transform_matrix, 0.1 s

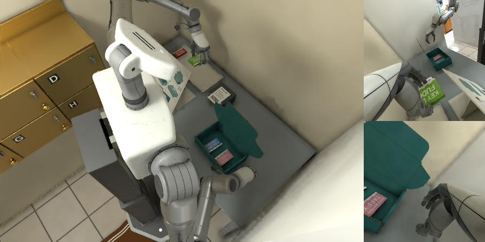R 385 -227 949, 14 1 -99, 99 8 14, 47, tips 13 19 134, 24 83 135, 6 83 135, -11 83 131. L 464 403 1070, -13 -4 -99, -24 97 -1, 50, tips 13 -16 134, 25 -82 136, 7 -82 135, -11 -82 131. Base. Camera 12 -419 2146, 18 43 -89, 91 -42 -2
right matrix: -0.081 0.986 0.143 0.385 0.997 0.081 0.010 -0.227 -0.001 0.143 -0.990 0.949; gripper: 0.047; thumb: 0.013 0.019 0.134; index: 0.024 0.083 0.135; middle: 0.006 0.083 0.135; ring: -0.011 0.083 0.131
left matrix: -0.963 -0.239 -0.125 0.464 -0.236 0.971 -0.043 0.403 0.132 -0.012 -0.991 1.070; gripper: 0.050; thumb: 0.013 -0.016 0.134; index: 0.025 -0.082 0.136; middle: 0.007 -0.082 0.135; ring: -0.011 -0.082 0.131
base: 0.000 0.000 0.000

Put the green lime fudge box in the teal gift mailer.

right matrix: -0.082 0.986 0.143 0.385 0.997 0.081 0.012 -0.227 0.001 0.144 -0.990 0.950; thumb: 0.013 0.018 0.134; index: 0.024 0.083 0.136
left matrix: -0.980 -0.111 -0.164 0.452 -0.106 0.993 -0.042 0.353 0.168 -0.024 -0.985 1.089; gripper: 0.035; thumb: 0.014 -0.032 0.132; index: 0.025 -0.074 0.134; middle: 0.007 -0.078 0.134; ring: -0.011 -0.080 0.131
